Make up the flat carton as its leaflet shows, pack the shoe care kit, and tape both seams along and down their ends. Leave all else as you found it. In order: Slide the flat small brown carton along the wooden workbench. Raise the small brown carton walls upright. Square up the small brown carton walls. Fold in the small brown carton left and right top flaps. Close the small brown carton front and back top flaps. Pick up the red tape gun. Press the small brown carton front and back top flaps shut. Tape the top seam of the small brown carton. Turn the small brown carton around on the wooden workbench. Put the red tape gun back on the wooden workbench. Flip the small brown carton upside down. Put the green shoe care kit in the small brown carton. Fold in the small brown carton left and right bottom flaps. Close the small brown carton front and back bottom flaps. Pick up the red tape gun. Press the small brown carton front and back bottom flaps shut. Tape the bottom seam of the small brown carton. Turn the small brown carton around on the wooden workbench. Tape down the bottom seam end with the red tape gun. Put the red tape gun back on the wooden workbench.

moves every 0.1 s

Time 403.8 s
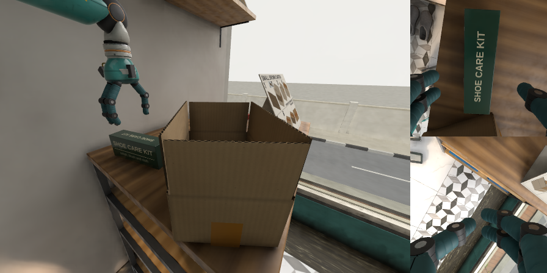C524 R575486291501597524502476597006t500488645i512511647m488511646e627459233 L446530353500600500543500590093t500556645i512445647m488445647e407460290 E508524

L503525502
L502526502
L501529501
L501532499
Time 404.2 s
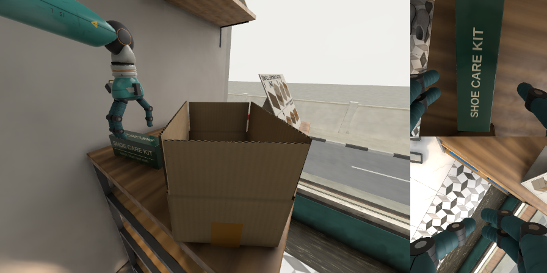C524 R575486291501597525502475597006t500488645i512511647m488511646e627459233 L447541354500600500543500591093t500556645i512445647m488445647e409467292 E508524

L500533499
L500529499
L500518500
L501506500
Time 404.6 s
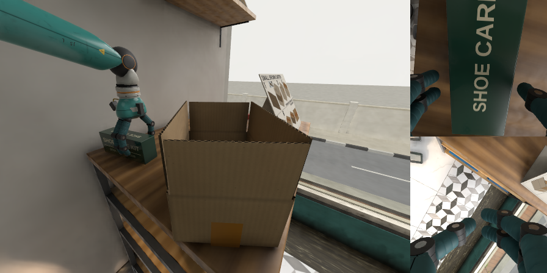C524 R575486291501597524502476597006t500488645i512511647m488511646e627459233 L447553353500600499542501591093t500556645i512445647m488445647e410473292 E508524

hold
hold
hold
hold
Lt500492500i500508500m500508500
